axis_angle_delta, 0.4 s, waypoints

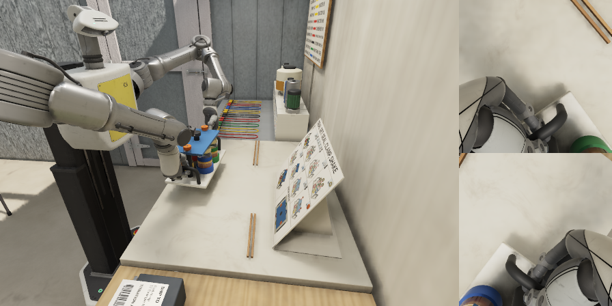R 418 -143 145, 6 84 -54, -5 -53 -84, 0, tips 18 48 132, 26 60 135, 7 57 134, -11 61 132. L 443 132 140, -8 -84 -53, -3 -53 85, 0, tips 18 -44 133, 26 -56 136, 4 -52 134, -12 -56 131. Base. Camera 686 -865 583, -13 88 -46, 99 14 -2

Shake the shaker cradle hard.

right position: -1.0 -0.3 12.8; rotation: -0.72 -0.68 -0.16 1.0; thumb: 0.5 3.5 -2.1; index: -0.5 -2.3 -1.2; middle: -0.1 -1.0 -0.6; ring: 0.0 -0.7 -0.3
left position: -1.6 0.5 13.2; rotation: 0.46 -0.89 0.04 1.2; thumb: 0.5 -3.6 -2.0; index: -0.7 2.4 -1.3; middle: 0.2 0.9 -0.6; ring: 0.1 0.6 -0.3
base: 0.0 0.0 0.0
